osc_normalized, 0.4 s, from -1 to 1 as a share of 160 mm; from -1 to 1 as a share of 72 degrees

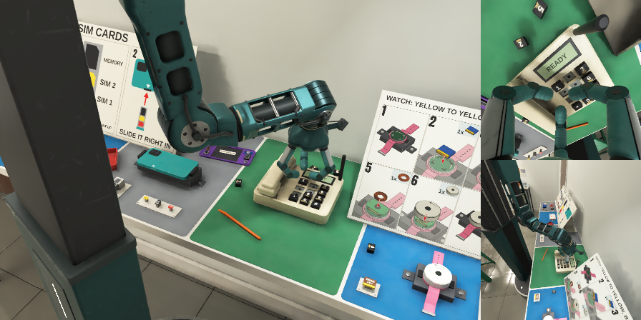R 407 -70 62, -6 -4 -100, -75 -65 7, 28, tips 0 -22 137, 19 11 137, -19 11 137. Base. Camera -268 -554 734, 55 57 -61, 72 -69 0

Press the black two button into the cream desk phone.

[0.484, 0.193, -0.067, -0.082, 0.054, -0.257, 0.60, 0.000, 0.000, 0.000, 0.000, 0.000, 0.000, 0.000, 0.000, 0.000, 0.000, 0.000, 0.000]
